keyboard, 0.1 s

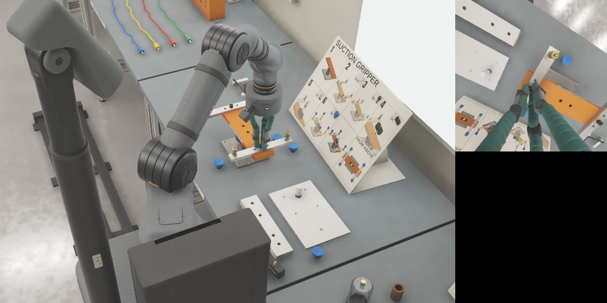R 103 1155 1299, 0 100 0, -100 0 -10, 12. Base. Camera 1273, 0 67 74, 100 0 0

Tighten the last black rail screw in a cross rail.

> e12 x12
